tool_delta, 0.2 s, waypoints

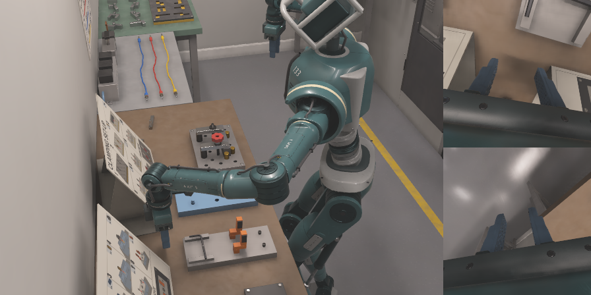R 173 881 1853, 0 100 0, -41 0 -91, 35. L -194 1050 1055, 0 100 0, 22 0 -98, 58. Base. Camera 1108, -2 58 81, 100 3 0

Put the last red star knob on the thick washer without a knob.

R500500500500500500500 L499500500500500501500 B500500500
